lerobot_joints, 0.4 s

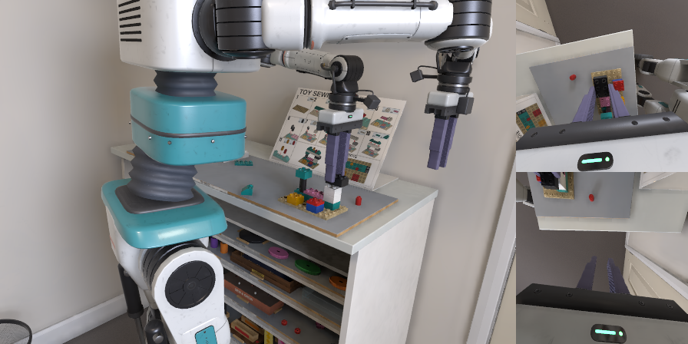R joints 95 33 -102 68 -83 83 -65, 576 -241 160, -1 0 -100, 99 17 0, 26. L joints 83 -2 -95 83 -96 84 10, 399 -89 104, 0 0 -100, -97 -25 0, 30. Torso joints 409. Base. Camera -243 -771 395, 50 81 -30, 86 -51 5
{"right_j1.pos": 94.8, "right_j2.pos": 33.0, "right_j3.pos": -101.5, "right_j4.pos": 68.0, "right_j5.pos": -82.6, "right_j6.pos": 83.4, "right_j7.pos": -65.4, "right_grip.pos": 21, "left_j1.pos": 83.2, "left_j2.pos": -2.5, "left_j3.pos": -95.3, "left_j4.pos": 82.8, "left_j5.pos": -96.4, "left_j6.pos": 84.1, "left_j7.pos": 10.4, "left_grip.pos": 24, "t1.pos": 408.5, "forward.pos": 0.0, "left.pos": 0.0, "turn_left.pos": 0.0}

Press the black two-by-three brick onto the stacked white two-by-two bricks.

{"right_j1.pos": 94.8, "right_j2.pos": 33.0, "right_j3.pos": -101.5, "right_j4.pos": 68.0, "right_j5.pos": -82.6, "right_j6.pos": 83.4, "right_j7.pos": -65.4, "right_grip.pos": 21, "left_j1.pos": 82.8, "left_j2.pos": -2.4, "left_j3.pos": -95.5, "left_j4.pos": 82.6, "left_j5.pos": -96.7, "left_j6.pos": 83.8, "left_j7.pos": 10.2, "left_grip.pos": 0, "t1.pos": 408.5, "forward.pos": 0.0, "left.pos": 0.0, "turn_left.pos": 0.0}
